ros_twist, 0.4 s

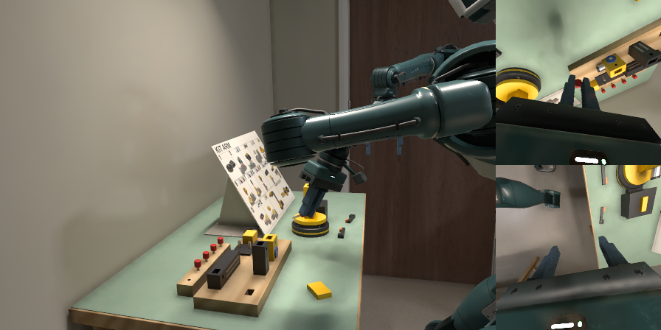R 332 -199 981, 0 0 -100, 95 30 0, 74. L 422 115 872, 36 25 -90, 26 90 35, 14. Base. Camera 3 922 1164, 58 -79 -18, -81 -58 -5

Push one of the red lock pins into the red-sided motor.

right_twist: {linear: {x: 0.000, y: 0.000, z: 0.000}, angular: {x: 0.00, y: 0.00, z: 0.00}}
right_gripper: {position: 0.074}
left_twist: {linear: {x: -0.029, y: -0.166, z: -0.042}, angular: {x: -0.32, y: -0.47, z: 0.46}}
left_gripper: {position: 0.000}
cmd_vel: {linear: {x: 0.000, y: 0.000}, angular: {z: 0.000}}
